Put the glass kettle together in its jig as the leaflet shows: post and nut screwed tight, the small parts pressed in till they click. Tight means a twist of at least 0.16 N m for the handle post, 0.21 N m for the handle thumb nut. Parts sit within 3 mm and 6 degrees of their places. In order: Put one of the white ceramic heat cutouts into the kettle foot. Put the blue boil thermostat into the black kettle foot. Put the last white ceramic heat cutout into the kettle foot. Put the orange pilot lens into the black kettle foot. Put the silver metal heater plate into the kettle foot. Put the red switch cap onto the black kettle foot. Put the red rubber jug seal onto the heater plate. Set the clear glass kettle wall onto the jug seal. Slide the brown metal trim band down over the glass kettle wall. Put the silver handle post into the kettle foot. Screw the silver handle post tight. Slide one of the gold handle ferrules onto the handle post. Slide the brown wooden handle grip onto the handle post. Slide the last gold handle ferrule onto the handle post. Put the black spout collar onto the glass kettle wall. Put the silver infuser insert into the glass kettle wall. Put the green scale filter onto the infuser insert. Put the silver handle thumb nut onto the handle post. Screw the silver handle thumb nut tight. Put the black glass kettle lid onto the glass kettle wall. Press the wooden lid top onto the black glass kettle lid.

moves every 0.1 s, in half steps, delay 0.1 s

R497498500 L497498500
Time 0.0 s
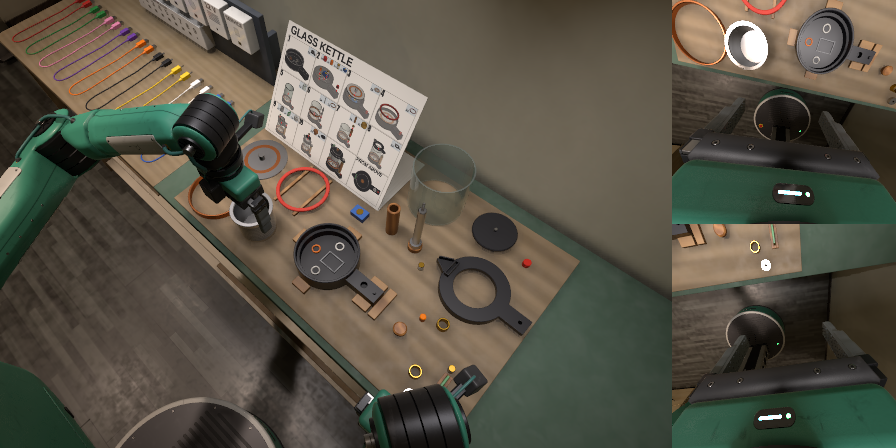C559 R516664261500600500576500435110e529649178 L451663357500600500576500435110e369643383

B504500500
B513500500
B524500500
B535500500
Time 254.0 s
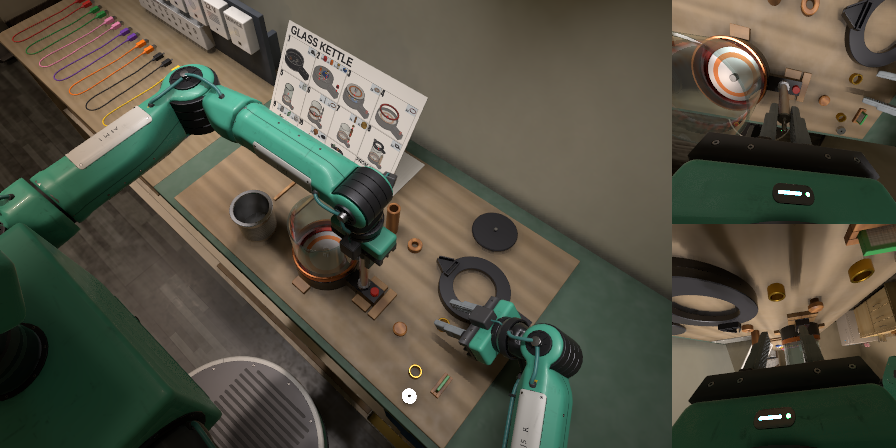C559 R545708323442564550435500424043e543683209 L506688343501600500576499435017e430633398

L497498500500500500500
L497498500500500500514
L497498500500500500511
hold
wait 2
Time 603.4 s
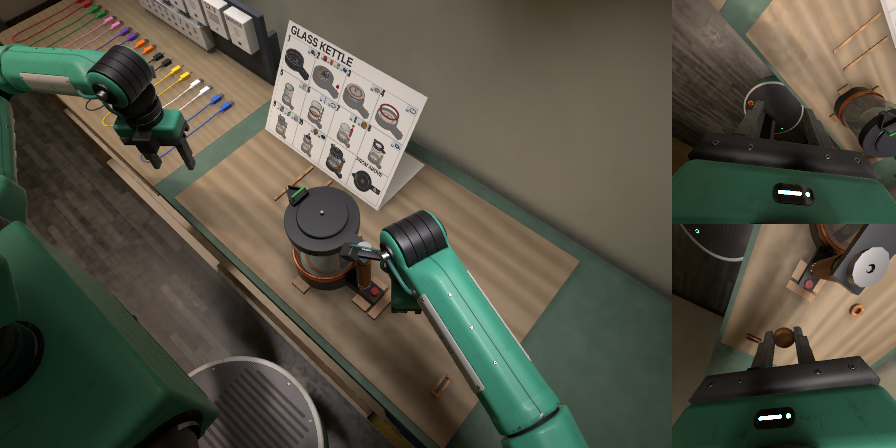C559 R522682322500600500504500600028e561637238 L413663384501600499600499493059e326627413

R482448519
R475456526
R468464533
R463470539e495480561
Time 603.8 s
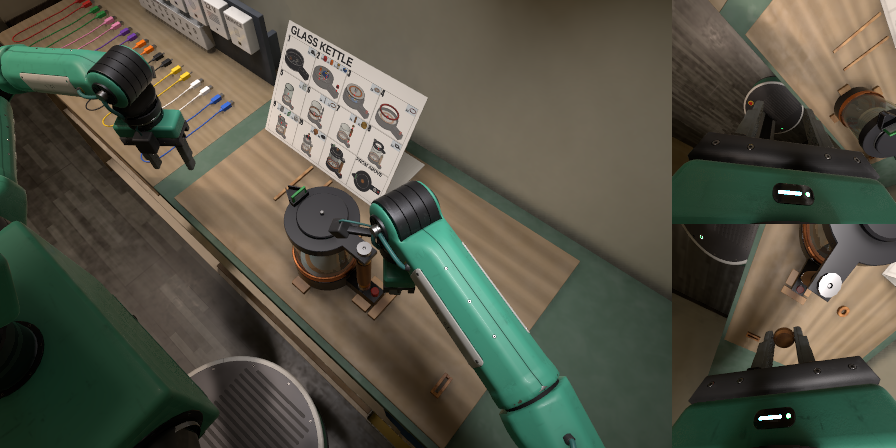C559 R517672327500600500504500600028e561633247 L413663384501600499600499493059e326627413

R459476544
R459478546
R459482546
R459484546
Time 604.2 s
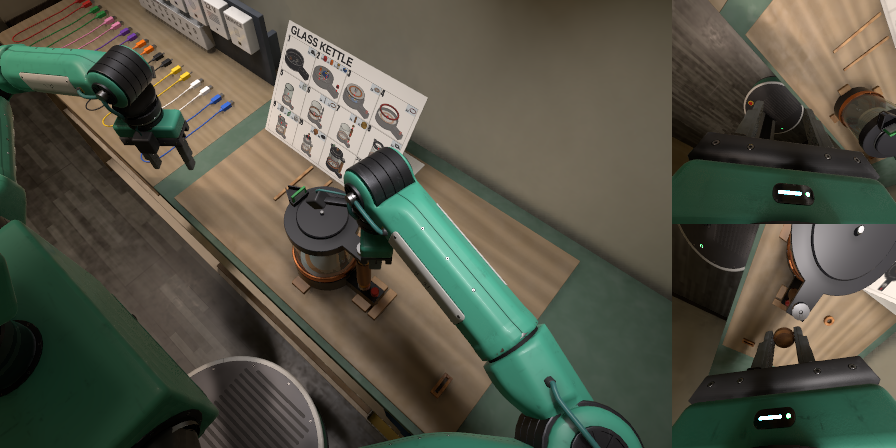C559 R509668337500600499504500600028e559630262 L413663384501600499600499493059e326627413

R456488547
R455492545
R455498545
R453502544
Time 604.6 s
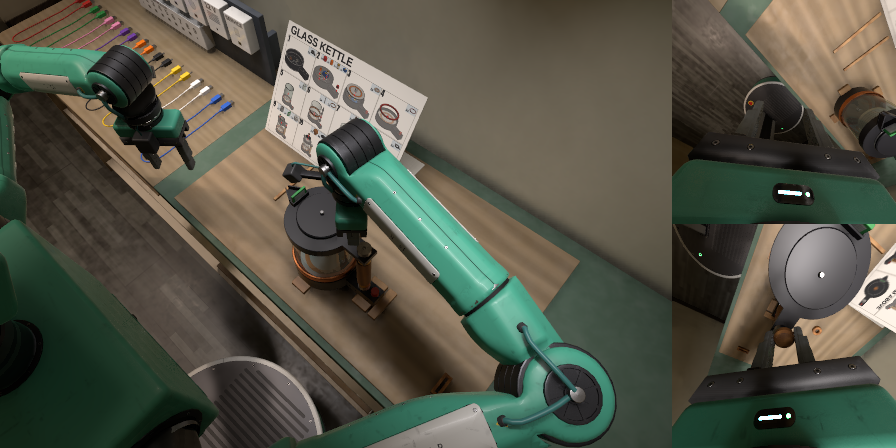C559 R499666348500600499504501600028e555628276 L413663384501600499600499493059e326627413

R456502544
R457502542
R463504536
R470508529
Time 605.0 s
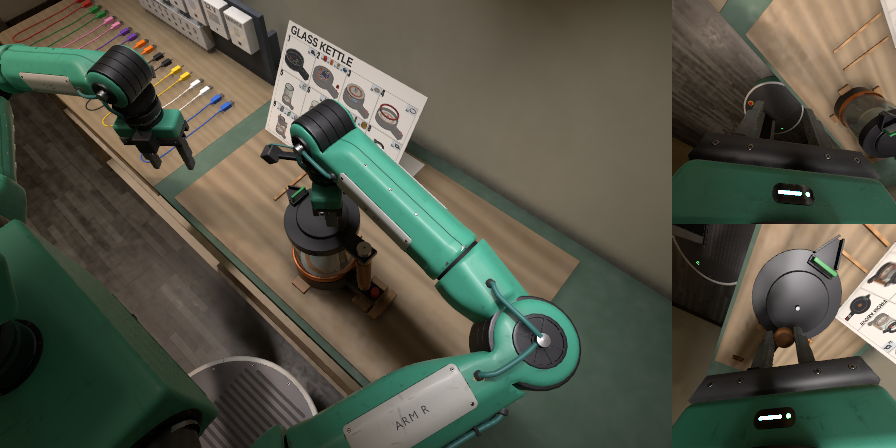C559 R490667357500600500504500600028e549628288 L413663384501600499600499493059e326627413

R478512520
R483514515
R489512509
R493508504
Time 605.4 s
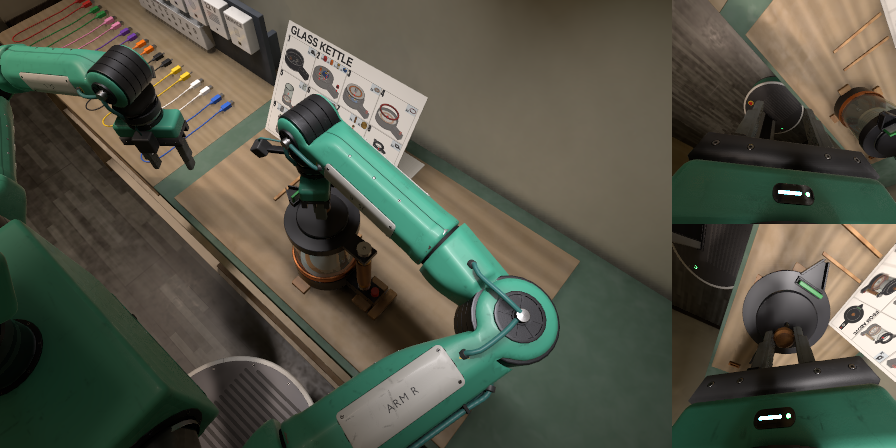C559 R486670361500600500504500600028e546629292 L413663384501600499600499493059e326627413

R496504502
R499502499
hold
hold
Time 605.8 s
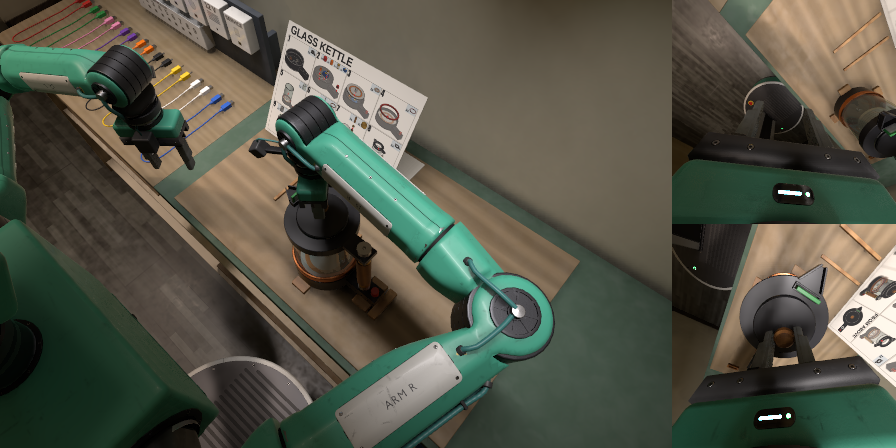C559 R486671362500600500504500600028e546630293 L413663384501600499600499493059e326627413

R500498497
hold
hold
R501500499
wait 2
R500502497
